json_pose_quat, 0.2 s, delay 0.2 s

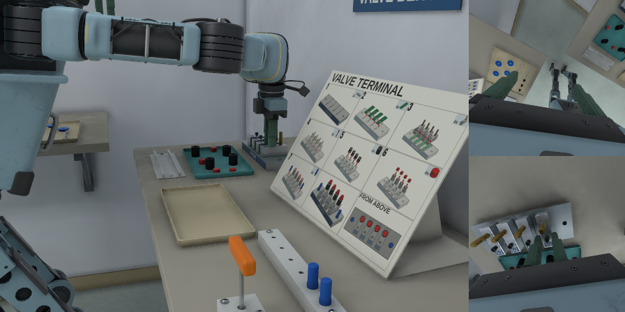R 611 -189 66, 1 4 -100, -26 -97 -4, 20. L 330 279 391, 0 0 -100, 0 -100 0, 110. Base. Camera -84 -1206 381, 48 83 -28, 87 -50 -1
{"right": {"position": [0.611, -0.189, 0.066], "rotation": [0.018, -0.991, 0.131, 0.000], "gripper": 0.020}, "left": {"position": [0.330, 0.279, 0.391], "rotation": [0.000, 1.000, 0.000, 0.000], "gripper": 0.110}, "base": [0.000, 0.000, 0.000]}

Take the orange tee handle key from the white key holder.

{"right": {"position": [0.597, -0.193, 0.125], "rotation": [0.018, -0.989, 0.144, 0.001], "gripper": 0.025}}
